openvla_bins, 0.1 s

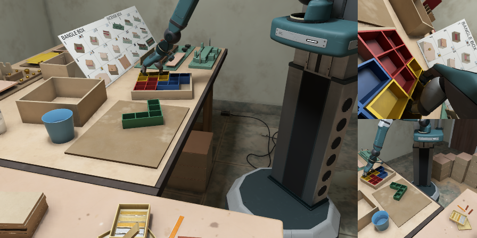R -123 -207 1420, 9 70 71, -100 5 8, 46, tips 15 15 124, 20 76 125, 4 77 125. Base. Camera 555, -3 -87 -49

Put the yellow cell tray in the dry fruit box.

128 129 129 129 129 128 83 128 128 128 128 128 128 128 128 128 128 128 128
